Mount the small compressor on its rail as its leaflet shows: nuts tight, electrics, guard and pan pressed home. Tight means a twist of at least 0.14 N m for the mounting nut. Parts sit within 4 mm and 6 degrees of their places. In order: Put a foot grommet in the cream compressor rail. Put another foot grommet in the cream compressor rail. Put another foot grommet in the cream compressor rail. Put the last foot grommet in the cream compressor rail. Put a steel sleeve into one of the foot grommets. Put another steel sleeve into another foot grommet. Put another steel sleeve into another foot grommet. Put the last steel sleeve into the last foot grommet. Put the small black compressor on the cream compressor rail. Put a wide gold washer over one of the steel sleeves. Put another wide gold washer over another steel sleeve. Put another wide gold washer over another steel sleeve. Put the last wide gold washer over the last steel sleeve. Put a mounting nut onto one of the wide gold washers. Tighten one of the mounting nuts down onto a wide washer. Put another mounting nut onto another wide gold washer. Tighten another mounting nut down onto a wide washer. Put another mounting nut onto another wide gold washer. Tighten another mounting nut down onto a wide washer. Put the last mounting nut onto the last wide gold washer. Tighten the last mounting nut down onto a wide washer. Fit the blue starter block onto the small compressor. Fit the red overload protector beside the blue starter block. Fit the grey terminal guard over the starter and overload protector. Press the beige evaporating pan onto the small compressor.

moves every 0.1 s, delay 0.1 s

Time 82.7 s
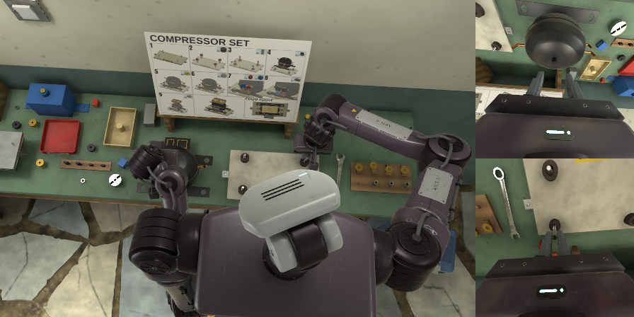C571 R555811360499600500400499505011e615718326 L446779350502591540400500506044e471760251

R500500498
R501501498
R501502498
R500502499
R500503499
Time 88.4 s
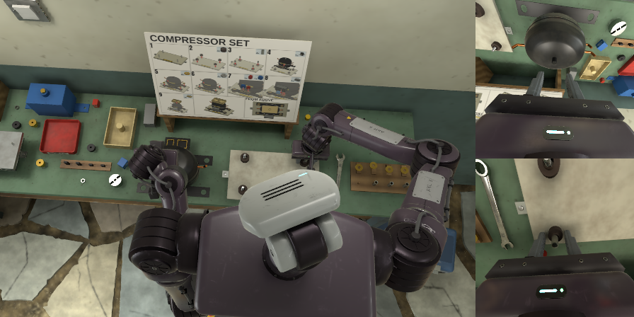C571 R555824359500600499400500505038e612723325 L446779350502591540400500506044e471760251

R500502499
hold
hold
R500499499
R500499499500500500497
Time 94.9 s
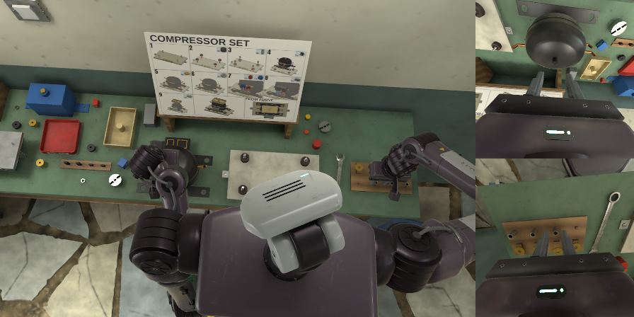C571 R612819341499600500400499505025e645705290 L447779350502591540400500506044e472759251

hold
R499499499500500499497
hold
hold
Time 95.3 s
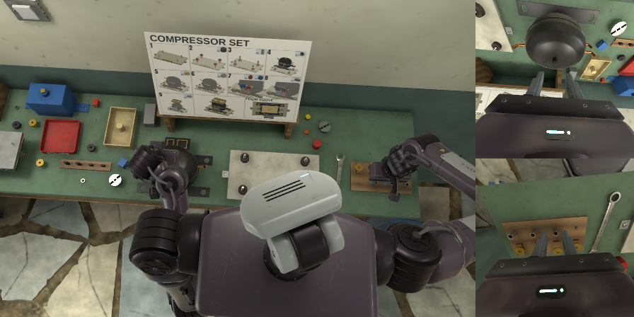C571 R612819341500600500400500505028e645706291 L447779350502591541400500506044e472759251

hold
hold
hold
hold
hold
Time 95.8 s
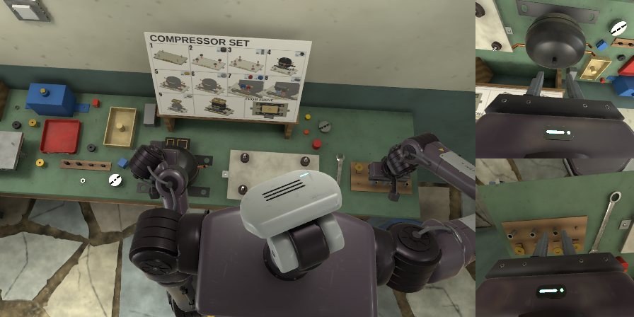C571 R612819341500600500400500505025e645706291 L447779350502591540400500506044e472759251

hold
R498498499500500500503
hold
R499499500
hold
R499499499500500500497
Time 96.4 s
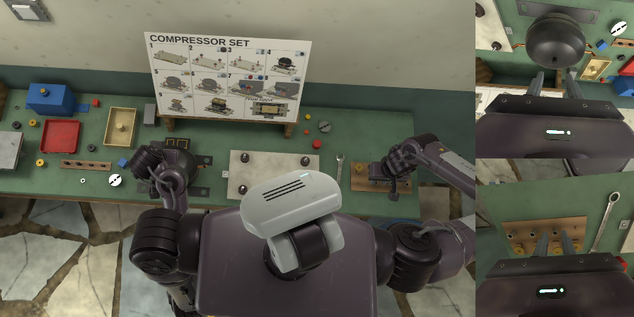C571 R611819341500600500400500505028e645706291 L447779350502591540400500506044e472759251

hold
hold
R499501499
R499503499
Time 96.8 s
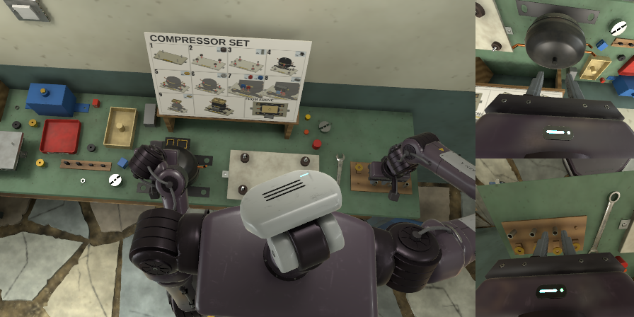C571 R611819341500600500400500505025e645706291 L447779350502591540400500506044e472759251

R498504499
R498503499
R499504499500500500503
R499506499
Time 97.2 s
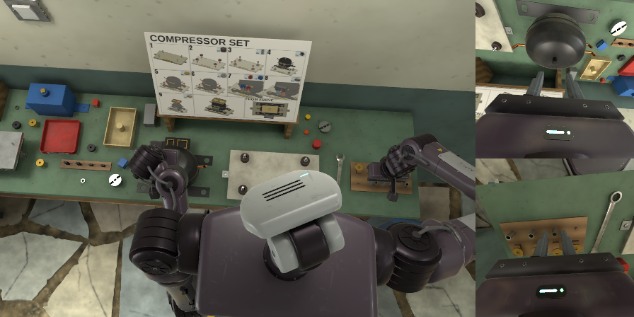C571 R611821341500600500400500505025e645707291 L447779350502591540400500506044e472759251

R499507499
R499506499
R499503499500500500503
R499500499500500500497
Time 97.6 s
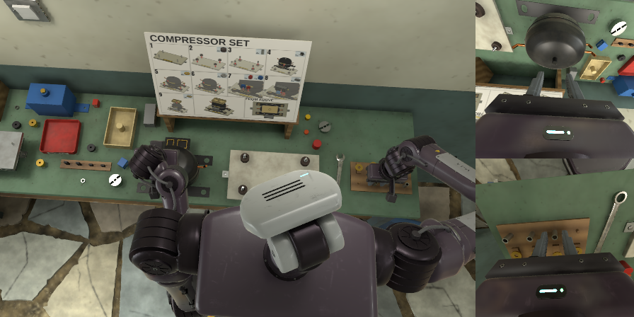C571 R611824341500600500400500505028e644708292 L447779350502591540400500506044e472759251

hold
hold
R499499499500500500508
hold
hold
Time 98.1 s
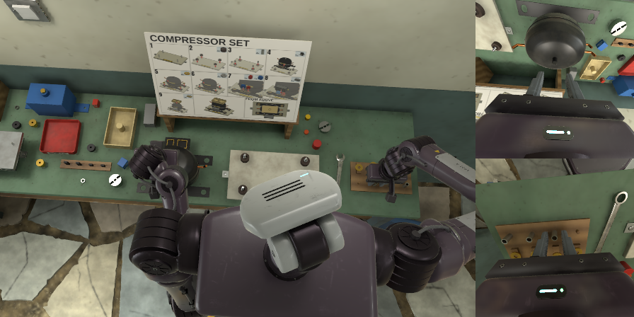C571 R611824341499600500400500505026e644708292 L447779350502591540400500506044e472759251

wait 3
R499499499500500500497
R499499499500500500496
R499499499500500500508
R499499499500500500508
R500499499500500500497
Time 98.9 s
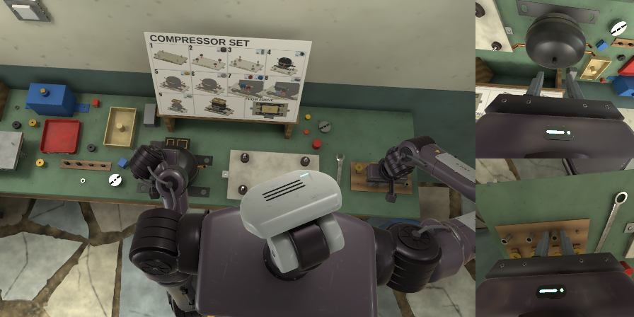C571 R611824341499600499400499505022e644708292 L447779350502591540400500506044e472759251

hold
R499499500
hold
R499499499501500499497
